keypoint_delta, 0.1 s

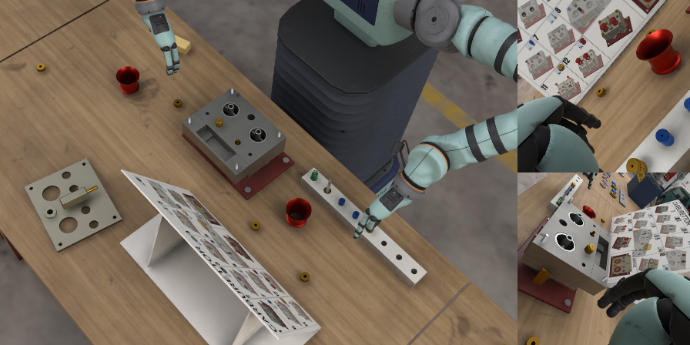R -130 1177 977, 1 100 0, 38 0 -93, 54, tips 13 6 105, 18 73 105, 3 72 105. L 321 1273 633, 0 100 0, 77 0 64, 61, tips 12 10 103, 13 -89 104, 5 -37 64. Base. Camera 2143, 5 86 50, 100 -6 0

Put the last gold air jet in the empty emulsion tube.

R500500500498500504502500495t500500500i500500500m500500500 L501502501496501497503501503t500495501i500505501m501500499 B500500500
